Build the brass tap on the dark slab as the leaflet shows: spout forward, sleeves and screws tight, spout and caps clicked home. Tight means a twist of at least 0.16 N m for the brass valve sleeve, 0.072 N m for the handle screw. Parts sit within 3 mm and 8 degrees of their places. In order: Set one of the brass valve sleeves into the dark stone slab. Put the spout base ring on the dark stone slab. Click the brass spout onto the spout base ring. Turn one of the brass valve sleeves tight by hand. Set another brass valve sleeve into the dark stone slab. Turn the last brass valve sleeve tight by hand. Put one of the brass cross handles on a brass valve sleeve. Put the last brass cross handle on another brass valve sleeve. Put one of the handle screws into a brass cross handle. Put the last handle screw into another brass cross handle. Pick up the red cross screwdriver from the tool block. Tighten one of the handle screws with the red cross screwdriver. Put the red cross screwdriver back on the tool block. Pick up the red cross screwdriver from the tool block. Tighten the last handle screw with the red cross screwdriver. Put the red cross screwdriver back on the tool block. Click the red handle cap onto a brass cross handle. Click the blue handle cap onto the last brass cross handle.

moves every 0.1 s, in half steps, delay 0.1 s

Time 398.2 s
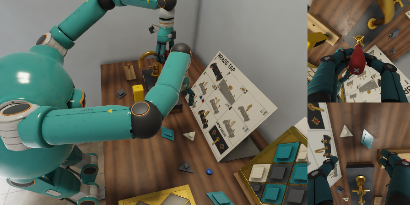C540 R520634403500600500402500478104t500439646i512560647m488560647e490585336 L510602444500600500576500565017t500517645i512482646m488485645e448550485

L500508500500606500500
L501508502500606500500e504512507
L502508503501604502500
L501508502501604502500
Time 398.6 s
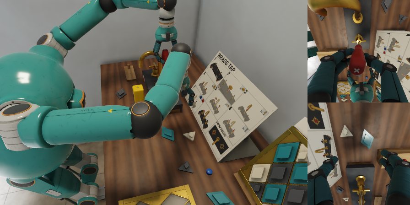C540 R520634403500600500402500478104t500439646i512560647m488560647e490585336 L510602444500600500600500492017t500517645i512482646m488485645e449553486

L501508502500606500500
L501508502500606500500
L501508502501606502500
L500508500501606502500
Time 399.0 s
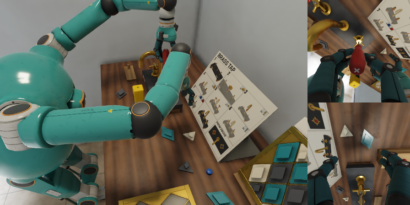C540 R520633403500600500402500478104t500439646i512560647m488560647e490585335 L510602444500600500565500424017t500517645i512482646m488485645e450556487

L500508500500604500500e503510505
L501508502500604500500
L501508502501604502500
L501508502501606502500
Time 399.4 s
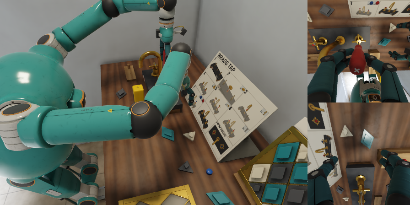C540 R520633403500600500402500478104t500439646i512560647m488560647e490585336 L510602444501600500492500400017t500517645i512482646m488485645e451559487

L501508502500606500500
L501508502500606500500
L498510501501606502500
L500510500501606502500e504508500
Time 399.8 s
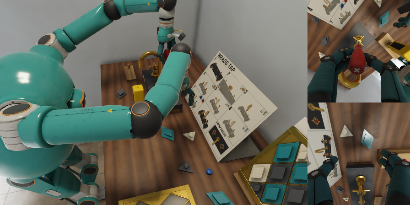C540 R520633403500600500402500478104t500439646i512560647m488560647e490585336 L510602444501600500424501435017t500517645i512482646m488485645e452562488

L502508499501606502500
L500508500501606502500
L500508500501602502500
L501508502501584502500
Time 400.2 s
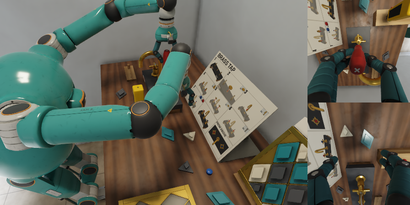C540 R520634403500600500402500478104t500439646i512560647m488560647e490585336 L510602444501600500400501507017t500517645i512482646m488485645e453563488

L501508502501560502500
L499508503500532500500
L499508503500512500500
L501508502
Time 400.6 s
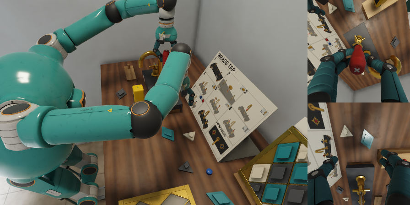C540 R520633403500600500402500478104t500439646i512560647m488560647e490585336 L510602444501600500406501535017t500517645i512482646m488485645e453564489

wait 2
L500506500
L500502500
L501498502
L501494502
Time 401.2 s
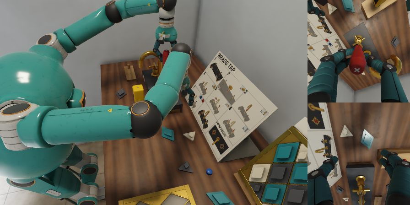C540 R520634403500600500402500478104t500439646i512560647m488560647e490585336 L510602444501600500406501535017t500517645i512482646m488485645e453564488

L500490500
L499492498500496500500
L500496500500478500500
L501498502500454500500
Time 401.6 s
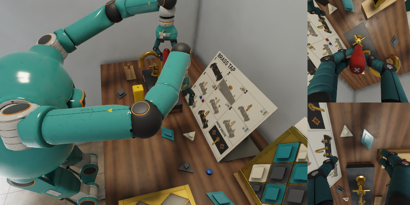C540 R520633403500600500402500478104t500439646i512560647m488560647e490585336 L510601444500600500405500532017t500517645i512482646m488485645e453564488

L502500499500428500500
L500500500500408500500e496486498
L498500501500398500500
L498500501500396500500
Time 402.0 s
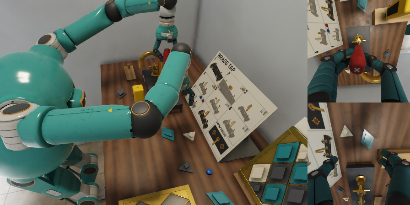C540 R520633403500600500402500478104t500439646i512560647m488560647e490584336 L510600444500600500403500475017t500517645i512482646m488485645e452561487

L500504500498396501500
L500500500500398500500
Re502500499 L500500500500396500500e495484499
L499500498500394500500
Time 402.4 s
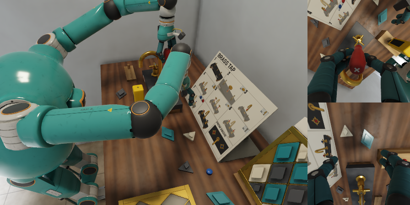C540 R520633403500600500402500478104t500439646i512560647m488560647e490585336 L510601444500600500449500414017t500517645i512482646m488485645e452559487

L499500498500396500500
L500498500500396500500
L501500502500398500500
L501500502500398500500
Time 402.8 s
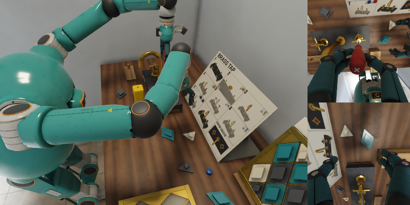C540 R520633403500600500402500478104t500439646i512560647m488560647e490585335 L510601444500600500526500403017t500517645i512482646m488485645e451557487

L500500500500396500500e492484498
L500500500500396500500
L500498500500394500500
L499504503500396500500
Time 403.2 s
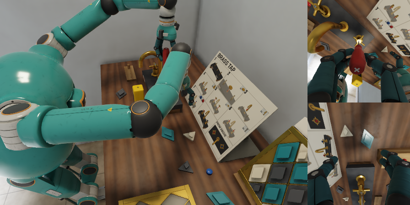C540 R520633403500600500402500478104t500439646i512560647m488560647e490584336 L510601444500600500586500450017t500517645i512482646m488485645e449554486

L500500500500398500500
L500500500500396500500t500474487m500514495e491480493
Re502506499 L500500500500396500500
L499498498500396500500
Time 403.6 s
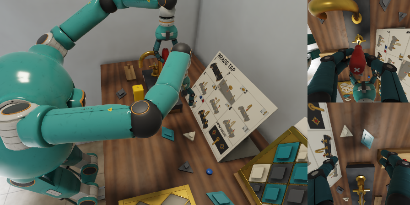C540 R520633403500600500402500478104t500439646i512560647m488560647e490584336 L510601444500600500597500525017t500517645i512481646m488485645e448551485

L500502500501396502500e494484490
L502494499500400500500
L499500498500418500500
L499504498500442500500
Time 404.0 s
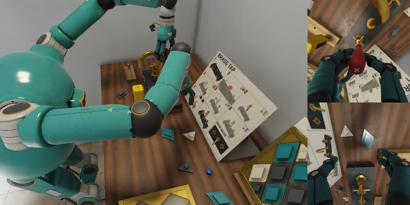C540 R520633403500600500402500478104t500439646i512560647m488560647e490585336 L510601444500600500553500585017t500517645i512481646m488485646e447548483

L502498499500468500500
hold
L500500500
hold
